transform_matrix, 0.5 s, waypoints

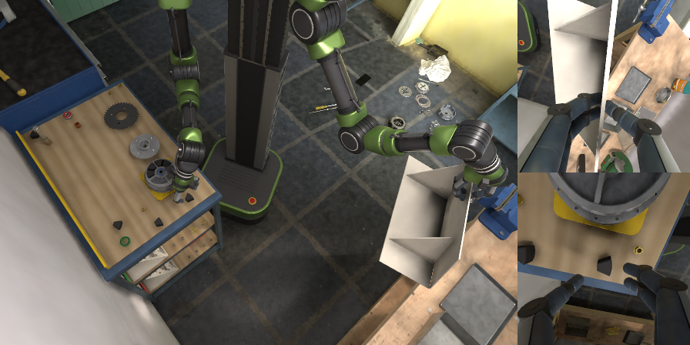R 476 -62 927, 0 0 -100, -98 19 0, 55, tips 0 -37 145, 12 35 147, -12 36 146. L 341 781 1345, 2 23 -97, 7 97 23, 0, tips 0 6 145, 12 -7 146, -12 -8 146. Base. Camera 904 296 2176, -44 -9 -89, -33 94 7
right matrix: -0.187 -0.982 -0.002 0.476 -0.982 0.187 -0.003 -0.062 0.003 0.002 -1.000 0.927; gripper: 0.055; thumb: 0.000 -0.037 0.145; index: 0.012 0.035 0.147; middle: -0.012 0.036 0.146
left matrix: -0.997 0.072 0.017 0.341 0.074 0.971 0.225 0.781 0.000 0.226 -0.974 1.345; gripper: 0.000; thumb: 0.000 0.006 0.145; index: 0.012 -0.007 0.146; middle: -0.012 -0.008 0.146
base: 0.000 0.000 0.000

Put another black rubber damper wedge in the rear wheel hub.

right matrix: -0.157 -0.988 -0.001 0.476 -0.988 0.157 0.003 -0.062 -0.003 0.001 -1.000 0.923; gripper: 0.056; index: 0.012 0.036 0.147; middle: -0.012 0.036 0.147
left matrix: -0.997 0.072 0.016 0.341 0.074 0.971 0.225 0.781 0.000 0.226 -0.974 1.345; thumb: 0.000 -0.016 0.132; index: 0.012 0.013 0.134; middle: -0.012 0.013 0.134
